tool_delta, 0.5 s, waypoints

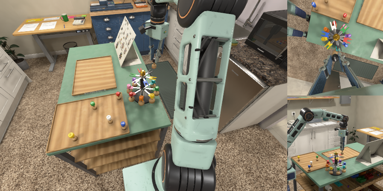R 61 406 619, 0 100 -1, -73 0 68, 24. Base. Head -15 50. Camera 704, 0 77 64, 100 0 0

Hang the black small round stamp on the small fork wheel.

R456523552499499500496 B500500500 E500500
